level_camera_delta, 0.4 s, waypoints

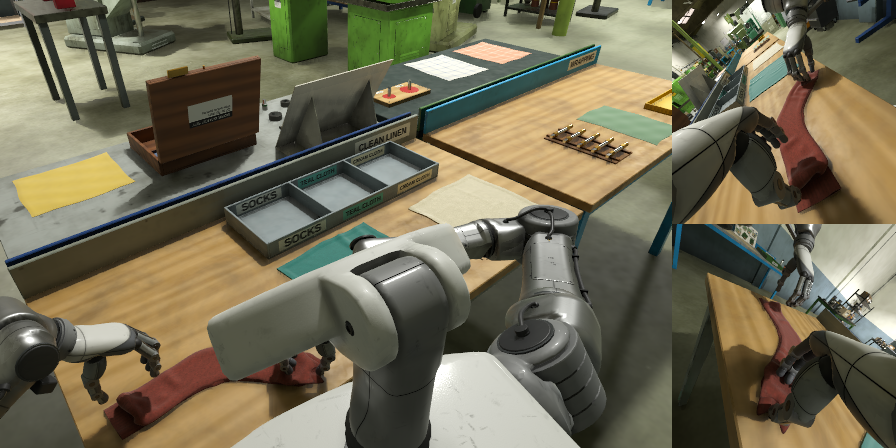R -75 734 576, -17 99 2, -98 -17 11, 39, tips 13 16 134, 25 72 135, 7 69 135, -11 70 132. L -365 685 508, 0 100 0, -71 0 -71, 69, tips 12 -8 134, 25 -93 135, 7 -94 136, -11 -94 132. Base. Camera 755, -1 58 82, 100 1 0

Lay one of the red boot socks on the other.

R494505502500500504478t501509500i500493500m500492500r500490500 L500500500500500500499t500500500i500500501m500500500r500501500 B500500500
